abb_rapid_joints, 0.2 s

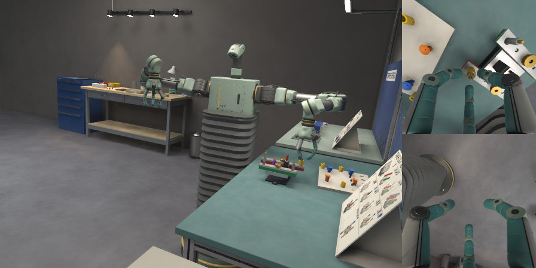R joints 124 88 -95 129 -128 145 -103, 284 -420 270, 0 0 -100, 1 -100 0, 63, tips 0 -39 147, 34 20 147, -34 20 147. L joints 104 86 -107 118 -124 103 -27, 360 456 126, 4 1 -100, 88 -47 3, 33, tips 0 26 146, 21 -11 146, -20 -11 145. Torso joints 399. Base. Camera 1818 453 513, -92 -33 -23, -36 93 7
T_ROB_R: MoveAbsJ [123.8,87.5,-94.9,128.5,-127.5,144.8,-103.4], vmax, fine, tool0;
T_ROB_R: g_MoveTo 62.7;
T_ROB_R: Set_thumb [0.0,-38.9,146.8];
T_ROB_R: Set_index [34.5,20.2,147.1];
T_ROB_R: Set_middle [-33.9,19.7,146.9];
T_ROB_L: MoveAbsJ [103.7,85.6,-106.7,118.3,-124.1,102.5,-27.3], vmax, fine, tool0;
T_ROB_L: g_MoveTo 32.7;
T_ROB_L: Set_thumb [0.0,26.0,145.9];
T_ROB_L: Set_index [20.8,-11.4,145.7];
T_ROB_L: Set_middle [-20.5,-11.2,145.5];
Set_torso [399.1];
Set_base [0.0,0.0,0.0];

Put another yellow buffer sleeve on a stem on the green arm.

T_ROB_R: MoveAbsJ [123.8,87.5,-94.9,128.6,-127.5,144.7,-103.3], vmax, fine, tool0;
T_ROB_R: g_MoveTo 62.3;
T_ROB_R: Set_thumb [0.0,-39.6,146.6];
T_ROB_R: Set_index [34.2,20.1,147.1];
T_ROB_R: Set_middle [-33.6,19.4,146.8];
T_ROB_L: MoveAbsJ [105.7,87.6,-104.7,110.1,-124.6,108.0,-33.5], vmax, fine, tool0;
T_ROB_L: g_MoveTo 36.8;
T_ROB_L: Set_thumb [0.0,26.8,145.9];
T_ROB_L: Set_index [22.3,-12.2,145.8];
T_ROB_L: Set_middle [-23.1,-13.1,146.1];
